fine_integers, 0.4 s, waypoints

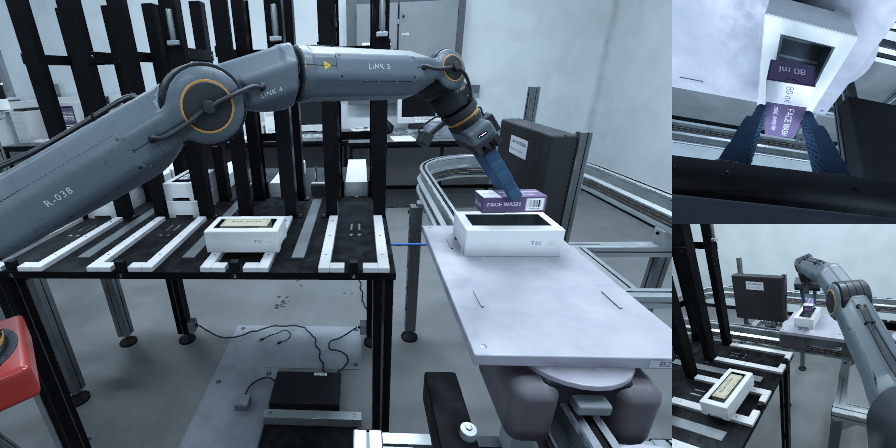R 931 -304 214, 44 -39 -81, 66 75 0, 50. Camera 186 -625 445, 60 70 -38, 75 -66 -3
93072,-30372,21365,8970,23807,-2934,5027

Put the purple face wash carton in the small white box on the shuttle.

93791,-29704,19985,9873,23454,-3181,4114
